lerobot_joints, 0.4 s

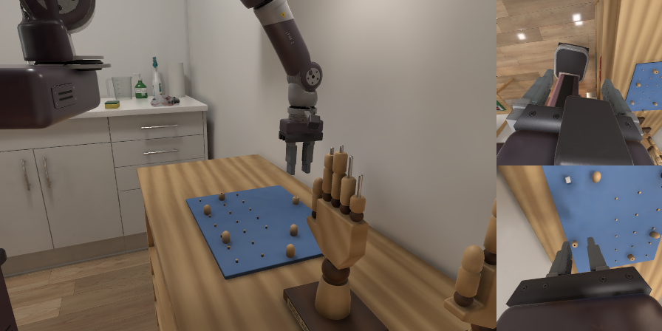R joints 70 60 20 67 0 34 -84, 219 -635 130, -1 2 -100, -25 97 2, 32. L joints -39 17 36 94 0 33 39, 347 -48 276, 0 0 -100, 0 -100 0, 94. Torso joints 845. Base. Camera -555 -450 394, 95 -7 -31, -8 -100 0
{"right_j1.pos": 70.3, "right_j2.pos": 59.5, "right_j3.pos": 20.3, "right_j4.pos": 67.0, "right_j5.pos": -0.3, "right_j6.pos": 34.2, "right_j7.pos": -84.3, "right_grip.pos": 34, "left_j1.pos": -39.3, "left_j2.pos": 16.8, "left_j3.pos": 36.2, "left_j4.pos": 94.2, "left_j5.pos": 0.0, "left_j6.pos": 32.6, "left_j7.pos": 39.3, "left_grip.pos": 100, "t1.pos": 845.1, "forward.pos": 0.0, "left.pos": 0.0, "turn_left.pos": 0.0}

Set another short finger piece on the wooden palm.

{"right_j1.pos": 65.4, "right_j2.pos": 74.3, "right_j3.pos": 15.7, "right_j4.pos": 53.5, "right_j5.pos": 0.3, "right_j6.pos": 37.0, "right_j7.pos": -79.9, "right_grip.pos": 34, "left_j1.pos": -39.3, "left_j2.pos": 16.8, "left_j3.pos": 36.2, "left_j4.pos": 94.2, "left_j5.pos": 0.0, "left_j6.pos": 32.7, "left_j7.pos": 39.3, "left_grip.pos": 100, "t1.pos": 845.1, "forward.pos": 0.0, "left.pos": 0.0, "turn_left.pos": 0.0}
